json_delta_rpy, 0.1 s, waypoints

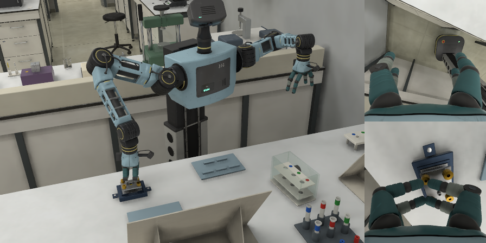R 208 -502 49, -2 -3 -100, 83 -56 0, 5, tips 19 -10 108, 19 11 108, -19 6 108, -19 -6 108. L 278 403 211, 0 0 -100, 0 -100 0, 112, tips 19 66 131, 19 -66 131, -19 -66 131, -19 66 131. Base. Camera 1361 -1053 988, -72 50 -48, 59 81 -4

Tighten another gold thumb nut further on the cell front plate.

{"right": {"position": {"x": -3.4, "y": 2.5, "z": -0.2}, "rotation": {"roll": 0.0, "pitch": 0.0, "yaw": -13.0}, "grip": 0.00, "thumb": {"thumb_x": 0.0, "thumb_y": 3.4, "thumb_z": -1.9}, "index": {"index_x": 0.0, "index_y": -6.5, "index_z": -3.7}, "middle": {"middle_x": 0.0, "middle_y": -4.4, "middle_z": -3.0}, "ring": {"ring_x": 0.0, "ring_y": 4.4, "ring_z": -3.0}}, "left": {"position": {"x": 0.6, "y": -0.2, "z": -0.1}}, "base": {"forward": -0.1, "left": 0.0, "turn_left": 0.0}}
